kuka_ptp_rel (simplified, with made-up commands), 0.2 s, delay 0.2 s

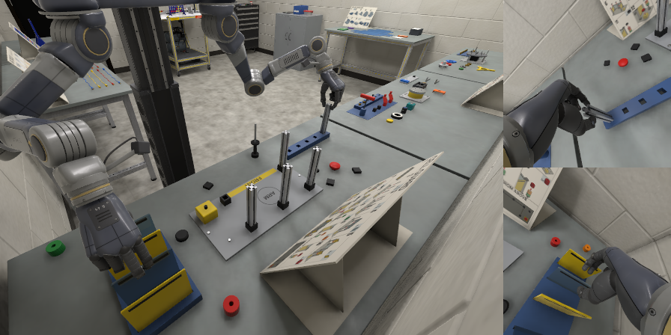R joints 65 61 -79 92 47 -66 22, 553 -319 158, -1 0 -100, 100 0 -1, 34, tips 15 22 124, 23 71 126, 6 71 125, -10 40 66, -21 40 59. L joints 93 38 -42 91 52 -89 -37, 365 542 156, 0 0 -100, -100 -2 0, 13, tips 15 -27 123, 16 -66 125, 6 -44 74, -10 -40 65, -21 -39 59. Torso joints 631. Base. Camera 875 -306 568, -60 50 -63, 64 77 0

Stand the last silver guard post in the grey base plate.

R: GRIP(34.2)
L: GRIP(18.4)
